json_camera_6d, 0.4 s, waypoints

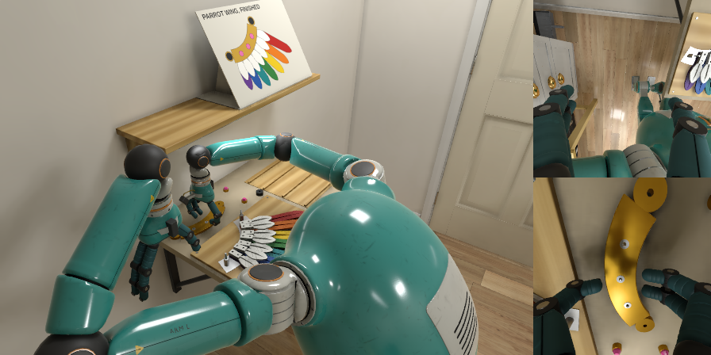R -203 139 1211, -1 85 52, -79 -32 52, 48, tips 0 -33 130, 12 32 130, -12 32 130. L -195 178 737, 1 85 53, 58 -44 69, 126, tips 0 75 145, 12 -74 147, -12 -74 147. Base. Camera 774, -2 -85 -53
{"right": {"position": [-0.203, 0.139, 1.211], "rotation": [-0.609, 0.410, -0.679, -0.793, -0.321, 0.518], "gripper": 0.048, "thumb": [0.000, -0.033, 0.130], "index": [0.012, 0.032, 0.130], "middle": [-0.012, 0.032, 0.130]}, "left": {"position": [-0.195, 0.178, 0.737], "rotation": [-0.818, -0.296, 0.493, 0.575, -0.443, 0.688], "gripper": 0.126, "thumb": [0.000, 0.075, 0.145], "index": [0.012, -0.074, 0.147], "middle": [-0.012, -0.074, 0.147]}, "base": [0.000, 0.000, 0.000]}

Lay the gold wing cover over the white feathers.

{"right": {"position": [-0.199, 0.157, 1.223], "rotation": [-0.603, 0.413, -0.683, -0.798, -0.318, 0.512], "gripper": 0.048, "thumb": [0.000, -0.033, 0.129], "index": [0.012, 0.031, 0.130], "middle": [-0.012, 0.032, 0.130]}, "left": {"position": [-0.195, 0.178, 0.737], "rotation": [-0.818, -0.296, 0.493, 0.575, -0.443, 0.688], "gripper": 0.126, "thumb": [0.000, 0.075, 0.145], "index": [0.012, -0.074, 0.147], "middle": [-0.012, -0.074, 0.147]}, "base": [0.000, 0.000, 0.000]}
